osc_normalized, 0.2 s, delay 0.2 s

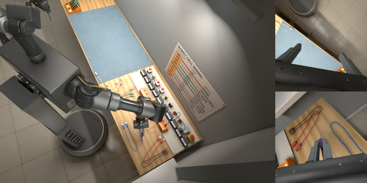R 212 -573 108, -38 -50 -78, -65 75 -16, 11. L 368 436 512, 0 0 -100, 0 100 0, 110. Base. Camera -103 -584 1360, 42 18 -89, 59 -80 11

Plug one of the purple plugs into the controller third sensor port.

[0.228, -0.004, 0.034, 0.041, -0.482, -0.223, 0.99, 0.000, 0.000, 0.000, 0.000, 0.000, 0.000, -1.00, 0.000, 0.000, 0.000]
